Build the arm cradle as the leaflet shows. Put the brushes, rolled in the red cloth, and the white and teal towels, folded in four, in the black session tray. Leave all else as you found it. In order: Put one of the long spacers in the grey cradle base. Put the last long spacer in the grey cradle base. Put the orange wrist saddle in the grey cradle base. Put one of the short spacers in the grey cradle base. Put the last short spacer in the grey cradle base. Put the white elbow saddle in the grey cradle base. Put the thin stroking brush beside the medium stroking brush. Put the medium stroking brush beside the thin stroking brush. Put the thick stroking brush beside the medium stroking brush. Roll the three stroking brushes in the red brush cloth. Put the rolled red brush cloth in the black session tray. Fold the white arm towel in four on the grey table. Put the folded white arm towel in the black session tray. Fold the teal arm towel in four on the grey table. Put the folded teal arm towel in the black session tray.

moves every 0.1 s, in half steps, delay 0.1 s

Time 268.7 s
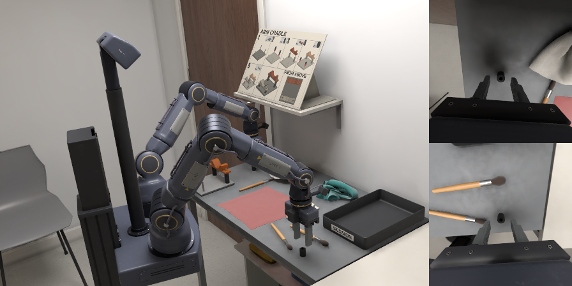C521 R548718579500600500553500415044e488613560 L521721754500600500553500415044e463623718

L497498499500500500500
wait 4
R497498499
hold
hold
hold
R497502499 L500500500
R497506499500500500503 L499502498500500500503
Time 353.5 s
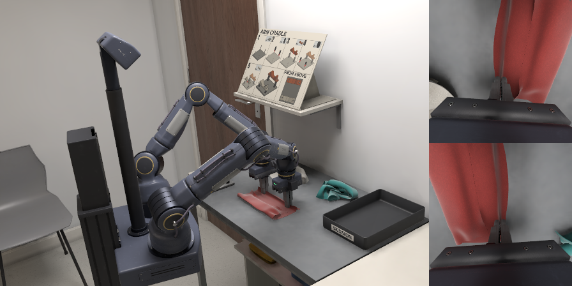C521 R548730660500600501585499553002e515637597 L527730693500600499415500447002e469619699

R498502496 L498498501
R499498498 L499494498
R498492496 L499490498
R496488497 L499486498
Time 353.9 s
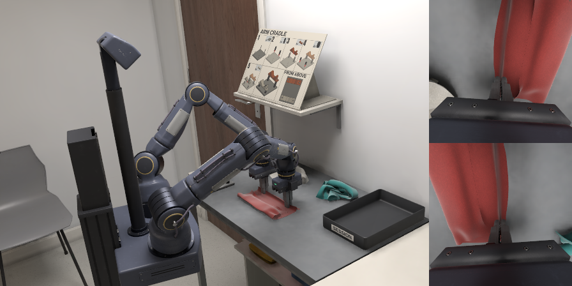C521 R548730660500600501585500553002e515637596 L527730693500600499415500447002e468619699

R496486497 L498488501
R497488499 L498492501
R499494498
hold
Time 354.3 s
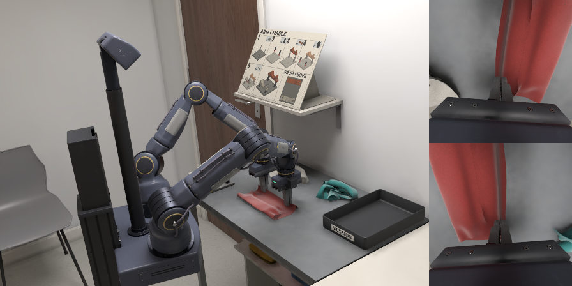C521 R547728659500600501585500553002e514636596 L527728693500600499415500447002e468618699

hold
hold
R497496499 L497496499502500499500
R497494499 L496492497
R496490497501500497500 L494488497502500499500
